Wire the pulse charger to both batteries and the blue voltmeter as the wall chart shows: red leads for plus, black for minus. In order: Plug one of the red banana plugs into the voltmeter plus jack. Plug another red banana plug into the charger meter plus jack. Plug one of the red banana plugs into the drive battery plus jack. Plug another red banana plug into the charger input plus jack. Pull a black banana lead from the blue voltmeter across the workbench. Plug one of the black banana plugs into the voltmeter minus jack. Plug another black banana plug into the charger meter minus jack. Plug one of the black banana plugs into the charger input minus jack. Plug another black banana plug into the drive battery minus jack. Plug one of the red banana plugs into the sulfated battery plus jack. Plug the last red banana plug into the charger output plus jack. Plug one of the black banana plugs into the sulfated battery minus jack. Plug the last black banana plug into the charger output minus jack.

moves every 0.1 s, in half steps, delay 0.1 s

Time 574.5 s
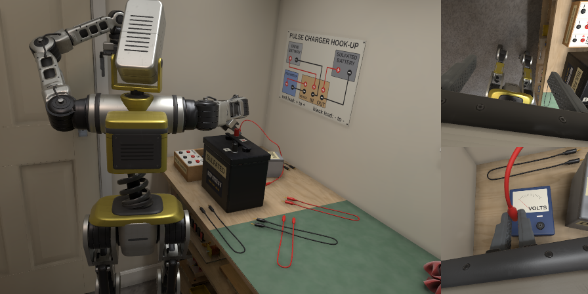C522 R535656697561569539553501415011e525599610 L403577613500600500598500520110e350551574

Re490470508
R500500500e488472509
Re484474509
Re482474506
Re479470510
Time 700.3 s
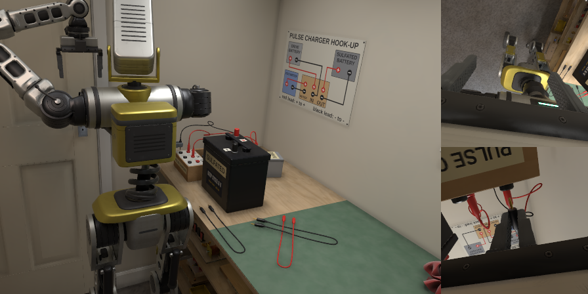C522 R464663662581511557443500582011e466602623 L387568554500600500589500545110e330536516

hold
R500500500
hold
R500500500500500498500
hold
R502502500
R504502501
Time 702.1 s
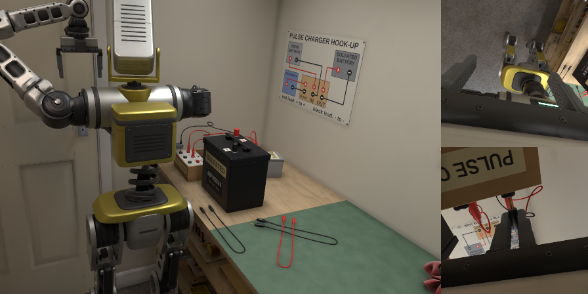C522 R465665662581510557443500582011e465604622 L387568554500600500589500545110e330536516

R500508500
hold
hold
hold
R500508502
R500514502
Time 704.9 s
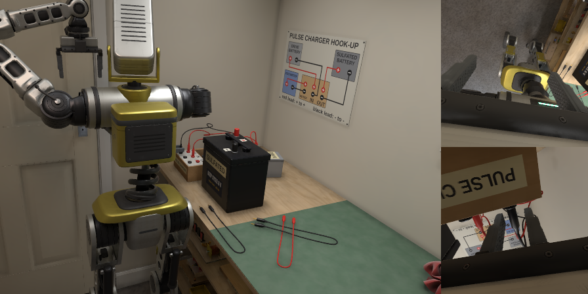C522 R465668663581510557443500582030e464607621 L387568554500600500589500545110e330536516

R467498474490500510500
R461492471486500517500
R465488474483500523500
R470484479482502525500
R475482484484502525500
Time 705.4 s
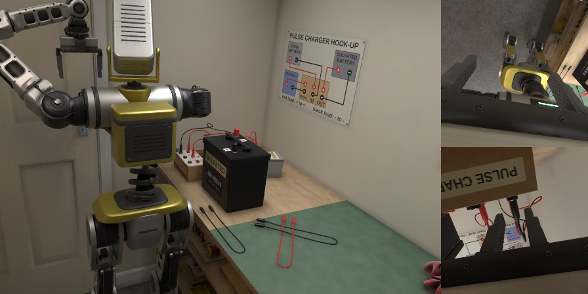C522 R457667657579526556442501582030e465602623 L387568554500600500589500545110e330536516

R484484490487500522500
R493488494491500514500
R498494498
R500498500498500502500
hold
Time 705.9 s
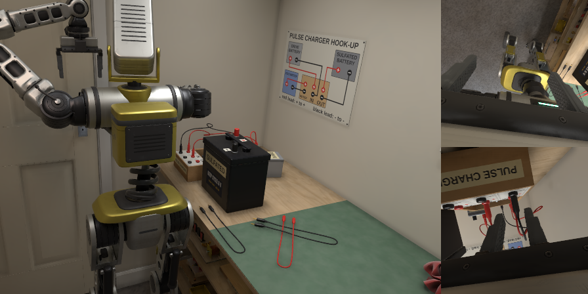C522 R453663654574544551443501582030e470595625 L387568554500600500589500545110e330536516

hold
hold
B495500500
B486500500
B474500500
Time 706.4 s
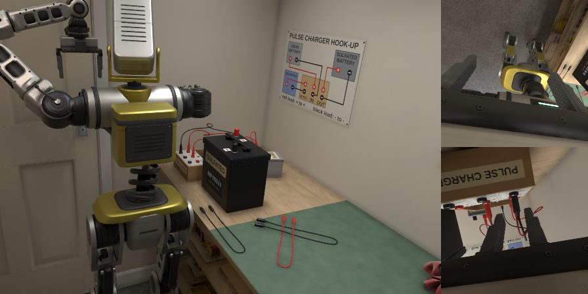C522 R454664653574544551443501582030e470595625 L387569554500600500589500545110e330536516

B464500500
B454500500
B447500500
B441500500
B437500500
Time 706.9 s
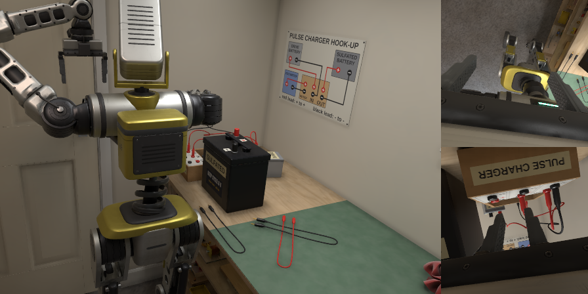C522 R464663633574544551443501582030e479595607 L397568533500600500589500545110e339536497

B433500500
B432500500
B433500501
B436500501
B440500500
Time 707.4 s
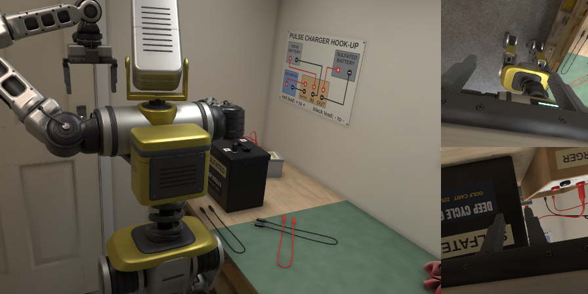C522 R480663600574544552442501582030e495595575 L414568500500600500589500545110e355536465

B445500500
B452500500
B461500500
B470500500
B480500500
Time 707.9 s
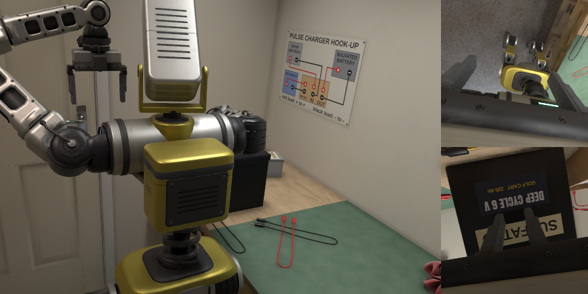C522 R492663577574544552442501582030e508595550 L426568477500600500589500545110e368536440

B491500500
hold
hold
R495502495491496502500 B499500500
R492500488485490505500
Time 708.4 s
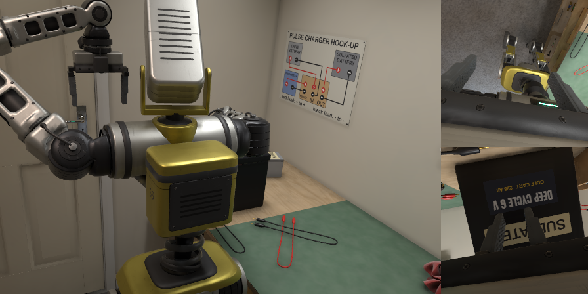C522 R494664574574544551442502582030e510595545 L427569474500600500589500545110e370536436

R489500485478486507500
R486504482472484508500
R484506482470484507500
R483504478469484509500
R483504478469484509500
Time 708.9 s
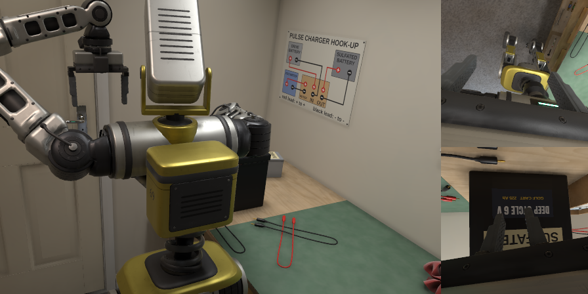C522 R490664568562563547430517569030e516591546 L427568473500600500589500545110e370536435

R483504478471482510500
R483504478471482512500
R483504476470484514500
R483504476470484514500
R483504476472482514500
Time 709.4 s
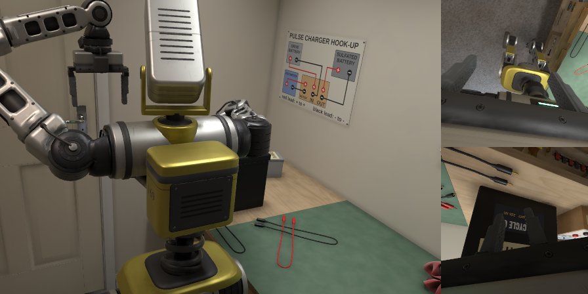C522 R486665562548579538419525553030e522588547 L427568473500600500589500545110e370536435

R483502476472482514500
R483502474472482514500
R483502474474484517500
R483502474473484519500
R483502474475482519500
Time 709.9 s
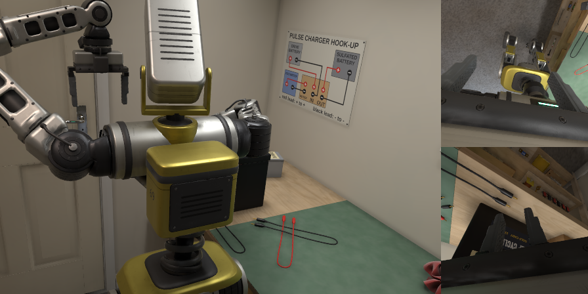C522 R481666555531592522408523532030e529587547 L427568473500600500589500545110e370536435

R484502472477482519500
R482502471477484521500
R482502471476484523500
R484502472478484524500
R483500474478484524500
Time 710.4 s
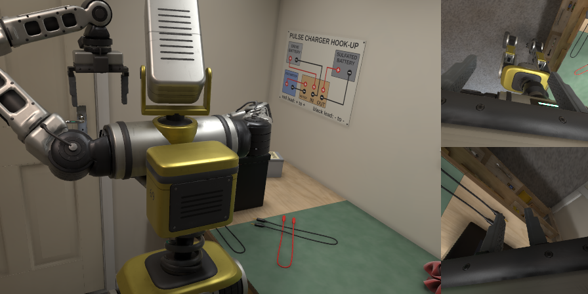C522 R476666548510599504401509513030e538589546 L427568473500600500589500545110e370536435

R486500472480484526500e530504493
R486500472480486526500
R486498472482486527500
R486498470483486529500
R486498470485488531500
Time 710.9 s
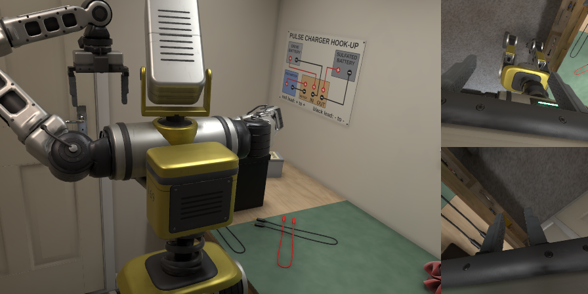C522 R472666540486598486401486499030e547591544 L427568473500600500589500545110e370536435

R488498473485490531500
R488498473487490532500
R488496473488492534500
R490496471492494535500
R492496472494494536500
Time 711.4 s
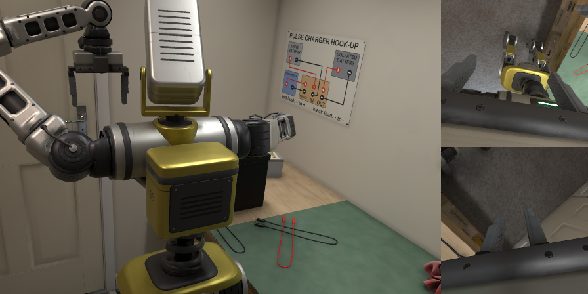C522 R468665532457586472412454493030e560596538 L427568473500600500589500545110e370536435

R493500470494496536500
R493506468494498536500
R497520460496502534500
R500534455500506535500
R503542462505510534500
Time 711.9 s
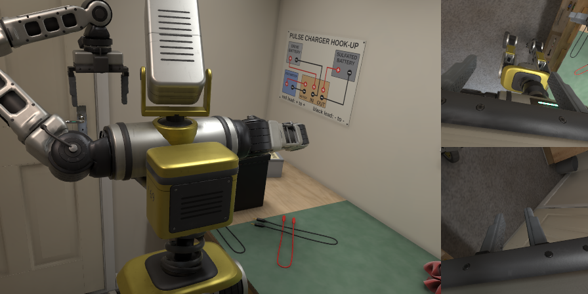C522 R467668523434569468429430495030e568601532 L427568473500600500589500545110e370536435

R502542474512514529500
R502532490520516521500
R502518500525516518500e508500492
R501506504522514513500e491478514
R506508512521514505500e479466528
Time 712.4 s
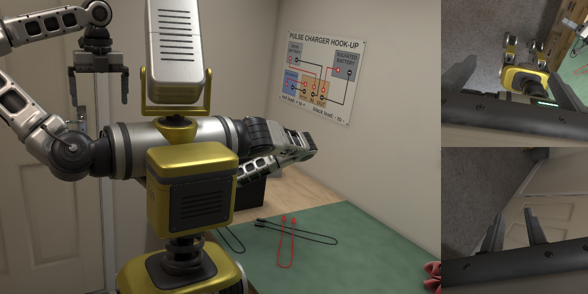C522 R468676519417555487446417491030e573606526 L427568473500600500589500545110e370536435

R511510517520512501500
R516514520523514497500
R520512521528514496500
R523510526531514491500
R524510528530514486500e497496505
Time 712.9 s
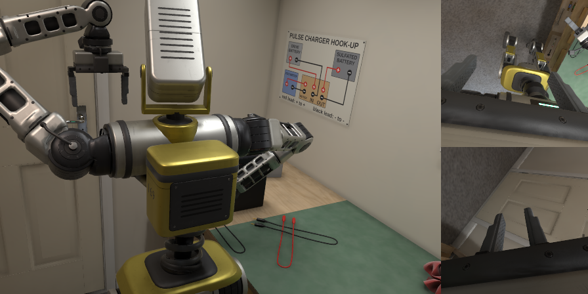C522 R472679524418556510443420479030e570601531 L427568473500600500589500545110e370536435

R528510531531512482500
R530510531529512480500e505502497
R529508535527510479500
R531508536526508477500e506504493
R532506540526508475500
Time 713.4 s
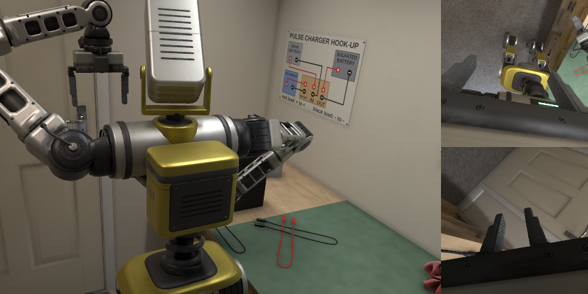C522 R479681532431563535428439467030e570600531 L427568473500600500589500545110e370536435

R534506539524506475500e505504495
R532506540523506472500e505504495
R533504542523506472500
R531504544521506472500e500504500
R533504546519504469500
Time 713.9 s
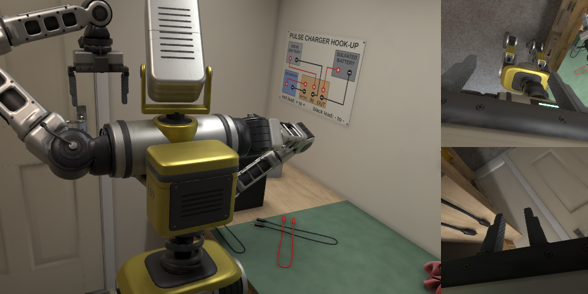C522 R488682543450568553414467461030e571600530 L427568473500600500589500545110e370536435

R534502549519506469500
R532500548519506469500
R528500541514504474500
R520500531508504481500
R512500519505502489500
